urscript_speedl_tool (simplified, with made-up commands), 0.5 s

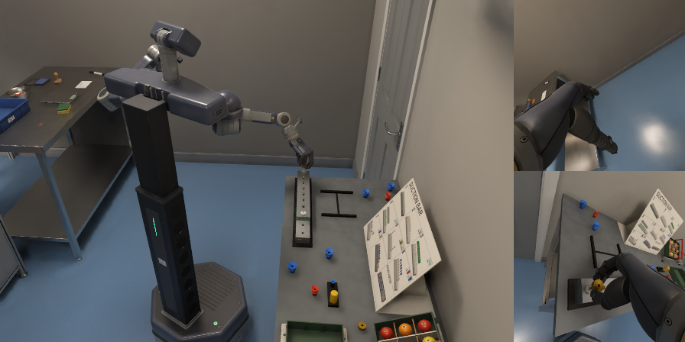R 199 1067 1615, 0 100 0, 80 0 -60, 17, tips 15 31 124, 23 63 125, 7 65 125, -10 43 56, -22 42 51. L -471 839 2038, 0 100 0, 0 0 -100, 96, tips 15 12 123, 21 -106 124, 4 -106 125, -13 -107 122, -28 -104 102. Base. Camera 2023, -1 56 83, 100 2 0

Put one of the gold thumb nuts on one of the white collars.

right: speedl(in_tool([0.001, 0.001, 0.003, 0.01, 0.01, 0.01]), a=5)
right: rq_move(248)
right: set_thumb([0.000, 0.000, 0.000])
right: set_index([0.000, 0.000, 0.000])
right: set_middle([0.000, 0.000, 0.000])
right: set_ring([0.000, 0.000, 0.000])
right: set_little([0.000, 0.000, 0.000])
left: speedl(in_tool([0.000, 0.000, 0.000, 0.00, 0.00, 0.00]), a=5)
left: rq_move(0)
left: set_thumb([0.000, 0.000, 0.000])
left: set_index([0.000, 0.000, 0.000])
left: set_middle([0.000, 0.000, 0.000])
left: set_ring([0.000, 0.000, 0.000])
left: set_little([0.000, 0.000, 0.000])
set_base([0.000, 0.000, 0.000])
